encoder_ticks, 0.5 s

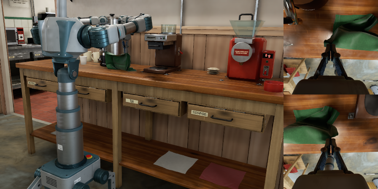R joints 106 19 -94 82 -82 90 -117, 552 -45 1056, 10 0 -100, 0 -100 0, 2. L joints 106 32 -93 88 97 -91 56, 555 147 1057, 9 0 -100, 0 -100 0, 0. Torso joints 348. Base. Camera -1061 -1145 1226, 83 49 -25, 51 -86 1
3259,2261,983,2978,1111,3074,715,2,3258,2417,986,3054,3149,1010,2683,0,348,0,0,2048

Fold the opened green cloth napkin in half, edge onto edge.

3211,2311,961,3141,1100,3032,826,2,3204,2479,970,3213,3136,1042,2779,2,347,0,0,2048
